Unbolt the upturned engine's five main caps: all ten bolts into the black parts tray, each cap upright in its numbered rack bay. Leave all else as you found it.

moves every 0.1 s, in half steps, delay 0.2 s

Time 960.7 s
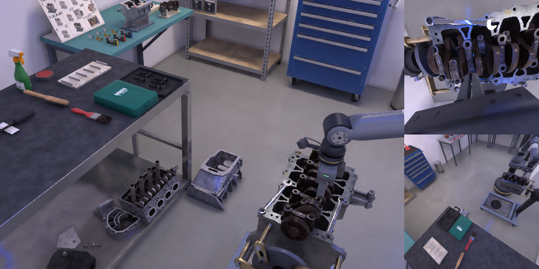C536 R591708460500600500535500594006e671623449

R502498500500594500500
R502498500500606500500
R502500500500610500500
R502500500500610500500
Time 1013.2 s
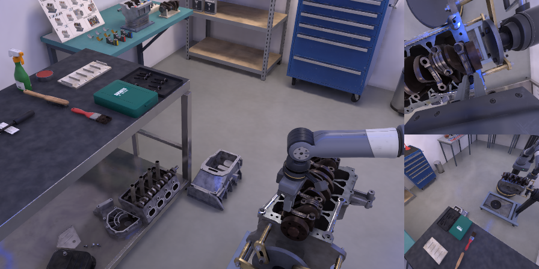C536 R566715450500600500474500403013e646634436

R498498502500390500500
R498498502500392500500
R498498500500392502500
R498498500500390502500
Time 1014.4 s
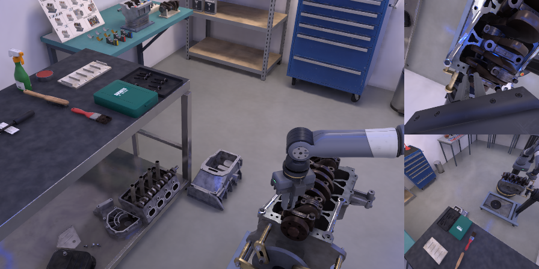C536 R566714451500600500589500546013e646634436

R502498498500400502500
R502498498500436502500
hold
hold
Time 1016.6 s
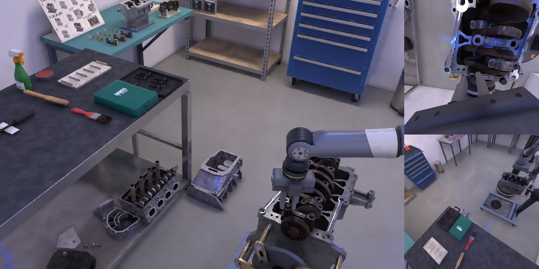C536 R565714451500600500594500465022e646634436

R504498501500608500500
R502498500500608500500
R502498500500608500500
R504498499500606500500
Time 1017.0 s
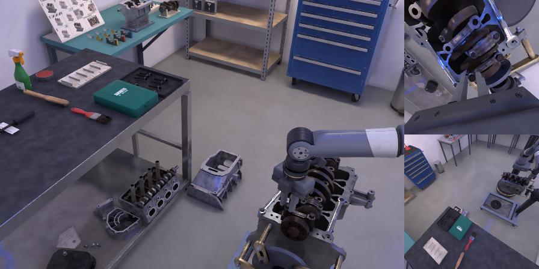C536 R565714451500600500548500412022e646634436

R504498501500608500500
R504498501500608502500
R502498500500606502500
R502498500500608500500
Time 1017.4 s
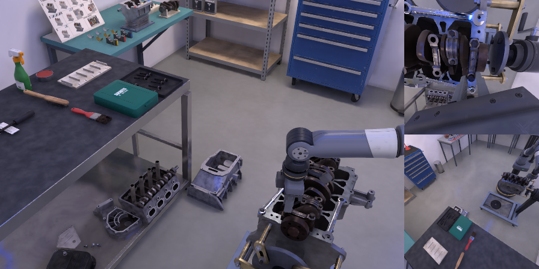C536 R565714451500600500470501404022e646634436

R502498500500610500500
R502498500500608502500
R502498500500606502500
R504498501500606500500
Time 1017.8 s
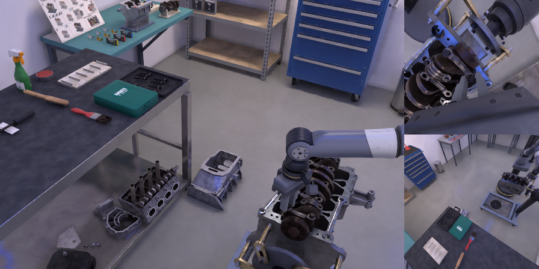C536 R565714450500600500410500456022e646634436

R504498501500606500500
R502498500500606500500
R502498500500606502500
R504498501500600502500
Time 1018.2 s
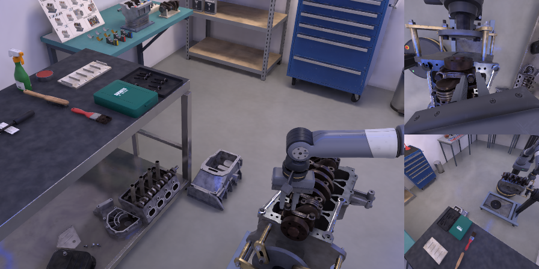C536 R565714450500600500410500543022e646634436

R504496501500562500500
R502498500500524500500
hold
R504498501500500500478
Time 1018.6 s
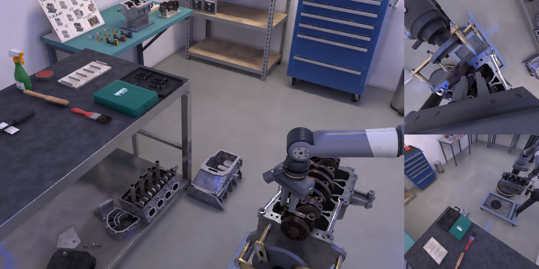C536 R565714451500600500440500580022e646634436

hold
hold
hold
hold
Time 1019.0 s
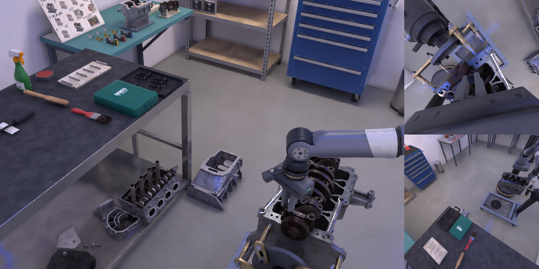C536 R565715450500600500440500580013e646634436

hold
R502498500500454502500
R502498500500410500500
R502498502500394500500
R502498502500392500500
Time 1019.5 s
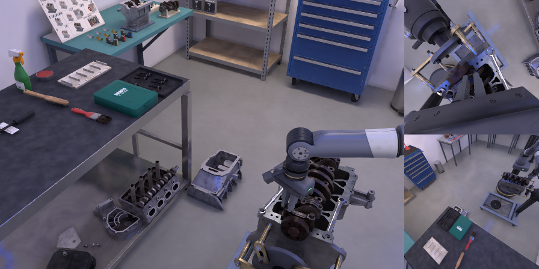C536 R565714450500600500423500564013e646634436

R502498502500394500500
R500498502500392500500
R500498502500394500500
R498498502500392500500
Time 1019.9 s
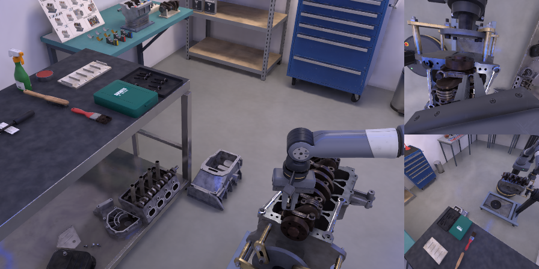C536 R566714450500600500401500490013e646634436

R497498504500390500500
R497498504500392502500
R498498502500392502500
R498498502500392502500
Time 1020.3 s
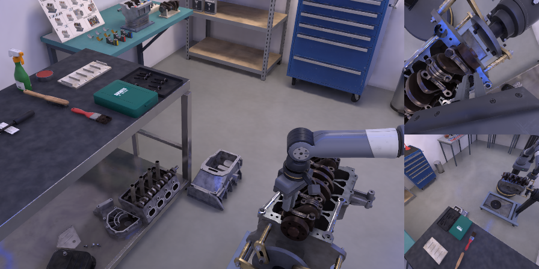C536 R566714450501600500447500415013e646634436

R498498502500394502500
R498498502500392500500
R498498500500392500500
R498498500500392502500
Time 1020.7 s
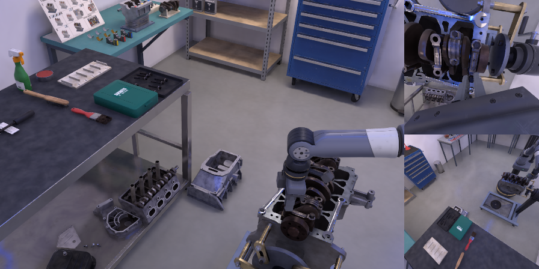C536 R566714450500600500514500401013e646634436

R498498500500392502500
R498498500500392502500
R498498500498392502500
R498496500498392500500
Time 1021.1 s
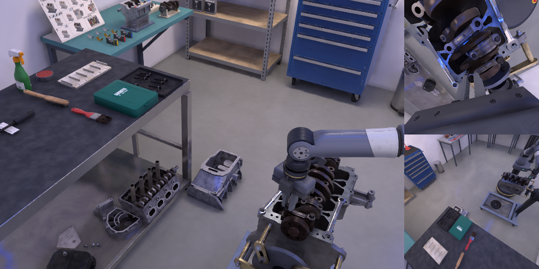C536 R566714451500600501581500442013e646634436

R500496500500394500500
R500496498500394502500
R500496498500392502500
R500498500500390500500
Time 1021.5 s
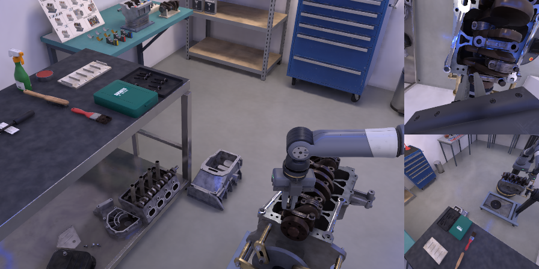C536 R566714451501600500598499518013e646634436

R500498500500392500500
R500498500500402502500
R500498500500438502500
R502498500500476500500
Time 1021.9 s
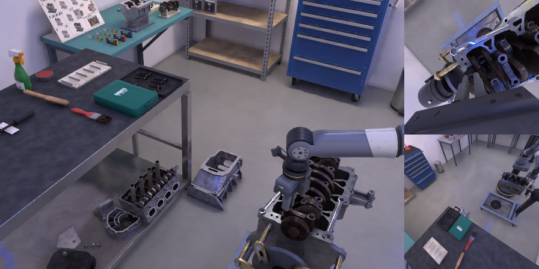C536 R565714451500600501556499583013e646634436

hold
hold
R502498500498500500514
R502498500498500500509
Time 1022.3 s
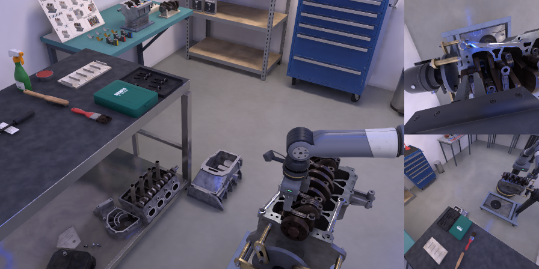C536 R565714451500600501539499592013e646634436

hold
hold
R502498500500508502500
R504498501500544502500
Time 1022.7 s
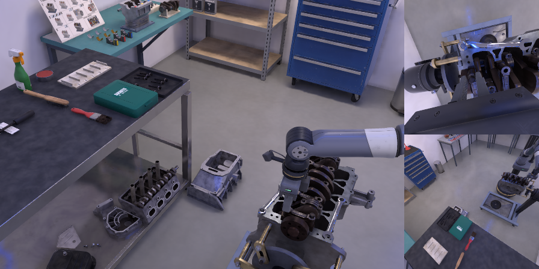C536 R565714451500600500539500592022e646634436

R504496501500584500500
R504498501500604500500
R504498499500608500500
R504498499500610500500
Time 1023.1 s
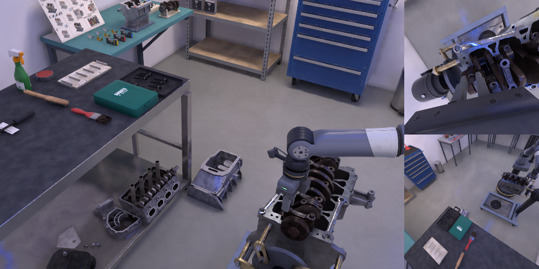C536 R565714451500600500573500568022e646634436

R502498500500610500500
R502498502500606500500
R502498502500608500500
R504498501500610500500
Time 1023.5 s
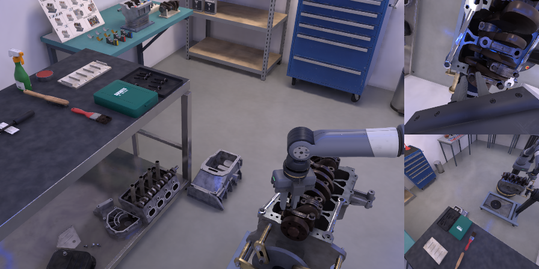C536 R565714450500600500600500495022e646634436

R504500501500608500500
R502498500500606500500
R502498500500608500500
R502498500500608500500
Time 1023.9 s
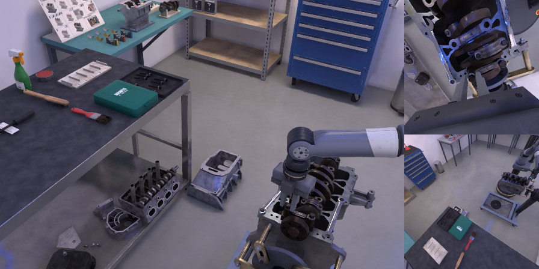C536 R566714451500600500565500424022e646634436

R504498501500608500500
R504496501500608500500
R502496500500608502500
R502498500500608502500
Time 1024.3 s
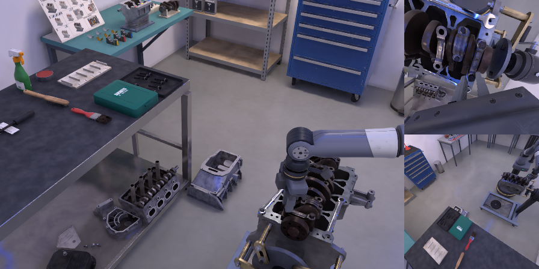C536 R565714450500600500490500400022e646634436

R504498501500606500500
R502498500500608500500
R502498500500608500500
R502498500500608502500
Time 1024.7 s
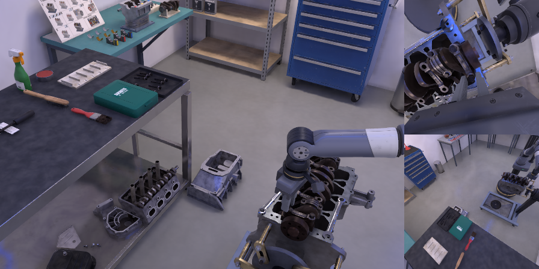C536 R565714450500600500422500438022e646634436

R502498500500608502500
R504498501500608500500
R504498501500608500500
R504498501500608500500
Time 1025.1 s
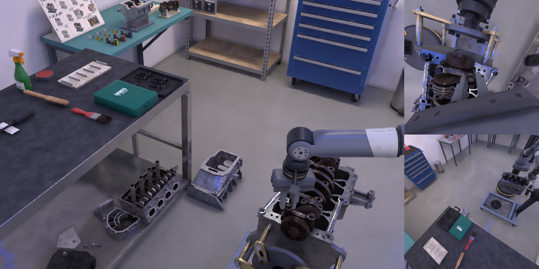C536 R565714450500600500401500514022e646634436

R502498500500600502500
R502498500500562502500
hold
hold
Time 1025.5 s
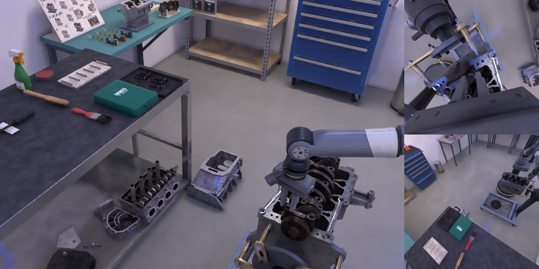C536 R565714450500600500437500577022e646634436

R502498500500500500478
hold
hold
hold
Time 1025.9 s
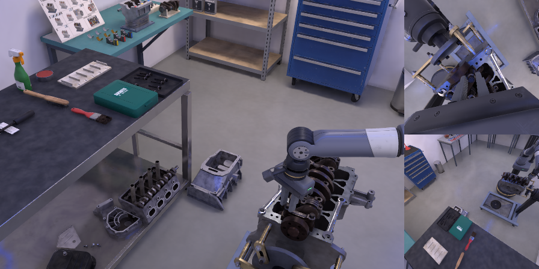C536 R565714450500600500440500580014e646634436

hold
hold
R502498502500456500500
R502498502500410500500
R502498502500394500500
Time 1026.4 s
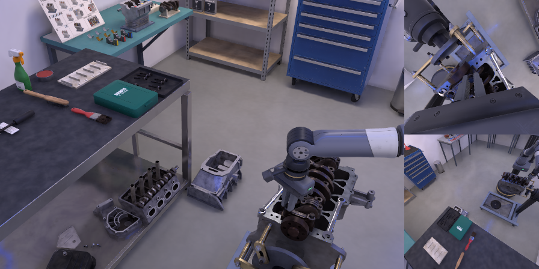C536 R565714450500600500437500577013e646634436

R502498502500392500500
R502498502500392500500
R502498502500390500500
R500498502500392500500
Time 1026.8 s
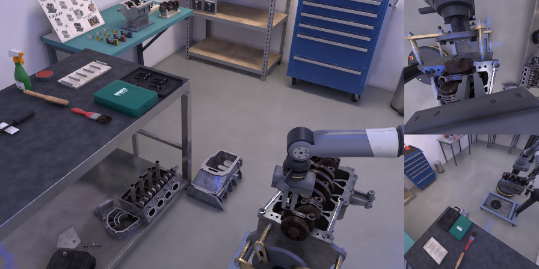C536 R566714450500600500401500510013e646634436

R500498502500392500500
R500498502500392500500
R498498502500392502500
R498498502500390502500
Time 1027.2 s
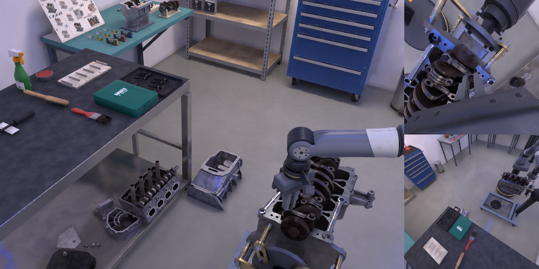C536 R566714450501600500423500436013e646634436

R498498502500392502500
R498498502500392502500
R498498500500392500500
R498498500500390500500
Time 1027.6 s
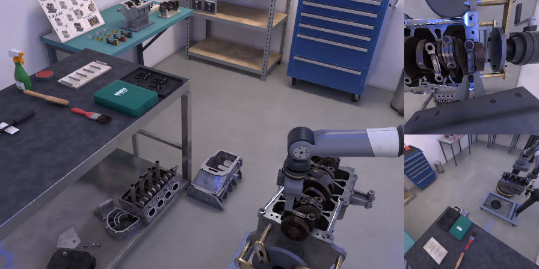C536 R566714450500600500504500400013e646634436

R498498500500392502500
R498498500500392502500
R498498500500392502500
R498498498498390502500
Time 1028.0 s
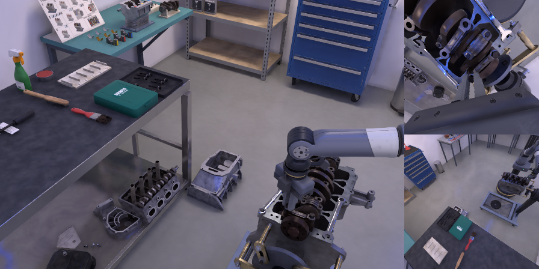C536 R566714451500600501567500426013e646634436

R498498498498392500500
R500498498500390500500
R500498498500390502500
R500498498500390500500
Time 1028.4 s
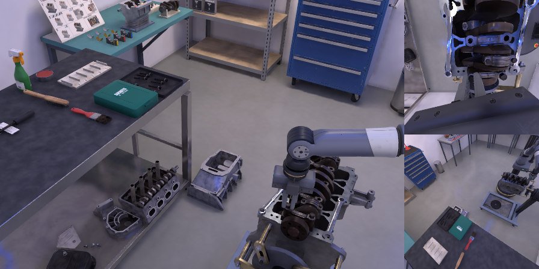C536 R566714451501600500600499497013e646634436

R502498498500390500500
R502498498498392500500
R502498498498400500500
R502498498500436500500
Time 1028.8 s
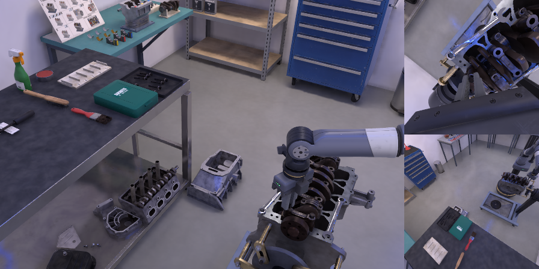C536 R565714451500600501571499571013e646634436

R502498498500478500500
hold
hold
R502498500498500502515
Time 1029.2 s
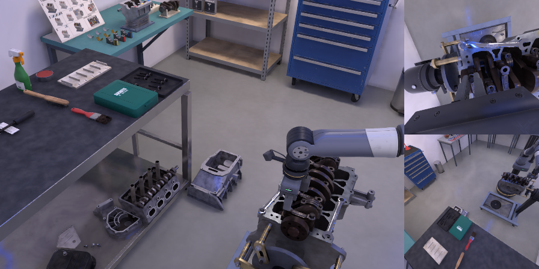C536 R565714451500600501539499592013e646634436

R502498500498500502509
R504498501500500500500
hold
R502498500500524500500
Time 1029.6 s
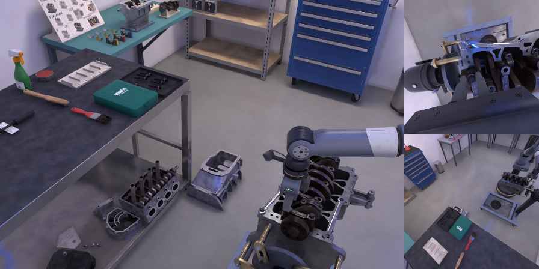C536 R565714451500600500538500592022e646634436

R502498500500568500500
R504498501500598500500
R504498499500608500500
R502498500500610500500
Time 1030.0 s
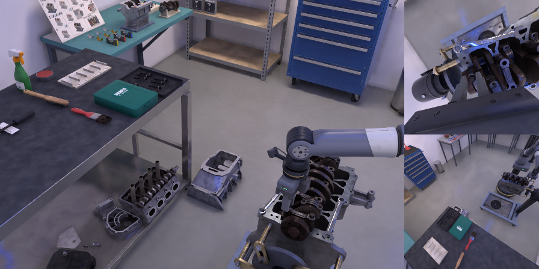C536 R565714451500600500573500568022e646634436

R502498500500608500500
R504498501500606500500
R504498501500608500500
R502498500500610500500
